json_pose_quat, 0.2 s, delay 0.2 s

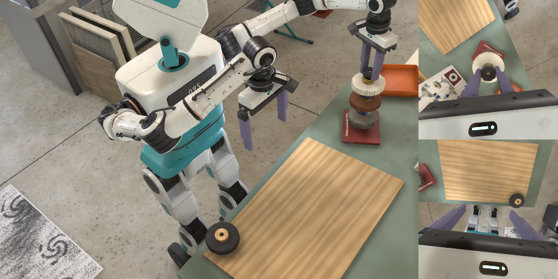R 440 4 357, 0 0 -100, 0 -100 0, 128. L 474 475 267, 0 0 -100, -95 30 0, 42. Camera 982 -548 1166, -57 39 -72, 68 72 -15
{"right": {"position": [0.440, 0.004, 0.357], "rotation": [0.000, -1.000, 0.000, 0.000], "gripper": 0.128}, "left": {"position": [0.474, 0.475, 0.267], "rotation": [0.002, 0.592, -0.806, 0.001], "gripper": 0.042}}

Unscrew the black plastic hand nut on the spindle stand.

{"right": {"position": [0.440, 0.005, 0.357]}, "left": {"position": [0.473, 0.476, 0.267], "rotation": [-0.001, 0.703, -0.711, 0.001], "gripper": 0.032}}
